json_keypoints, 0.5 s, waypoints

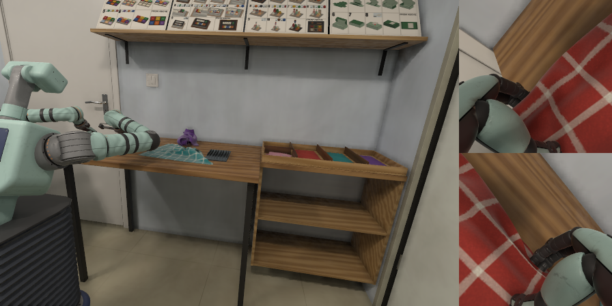R 653 -90 814, -1 -1 -100, 100 -1 -1, 36, tips 13 16 104, 18 64 106, 4 65 105. L 658 122 814, -1 0 -100, -100 1 1, 41, tips 13 -15 104, 18 -72 105, 3 -66 105. Base. Camera -499 -850 1158, 95 13 -27, 15 -99 6
{"right": {"points": [654.4, -89.5, 933.5, 625.4, -90.1, 813.8, 681.1, -90.4, 813.3], "thumb": [12.7, 15.9, 104.2], "index": [17.6, 63.6, 105.7], "middle": [3.8, 64.8, 105.2]}, "left": {"points": [659.6, 121.4, 933.8, 627.7, 122.2, 814.1, 688.8, 121.6, 813.4], "thumb": [12.9, -15.5, 104.3], "index": [17.5, -72.3, 105.3], "middle": [3.4, -65.9, 105.4]}, "base": [0.0, 0.0, 0.000]}

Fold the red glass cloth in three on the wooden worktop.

{"right": {"points": [651.0, -89.5, 932.7, 606.6, -90.1, 813.1, 693.0, -90.5, 812.2], "thumb": [12.7, -0.7, 104.3], "index": [17.5, 79.0, 104.6], "middle": [3.7, 76.0, 105.2]}, "left": {"points": [668.0, 120.9, 932.9, 619.2, 121.8, 813.4, 714.3, 121.0, 812.4], "thumb": [12.8, 8.7, 102.9], "index": [17.5, -81.9, 105.3], "middle": [3.4, -82.7, 105.5]}, "base": [0.2, 0.0, 0.000]}
